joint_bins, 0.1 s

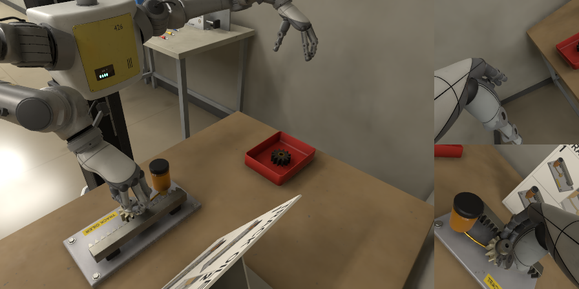R joints 105 88 -112 112 -101 41 -136, 575 -325 74, -2 -2 -100, 99 15 -2, 32, tips 15 27 134, 26 75 135, 7 75 135, -11 44 71. L joints 58 84 -37 123 74 -80 54, 607 364 212, 0 0 -100, -100 0 0, 104, tips 9 10 133, 25 -112 135, 7 -113 135, -11 -113 131. Torso joints 620. Base. Camera 967 -546 542, -47 64 -61, 80 60 1

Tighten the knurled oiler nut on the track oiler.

127 129 127 127 136 124 112 79 128 128 128 128 128 128 128 128 128 128 128 128 128 128 128 128 128 128 128 255 128 128 128 128 128 128 128 128 128 128 128 128 128 128 128 128
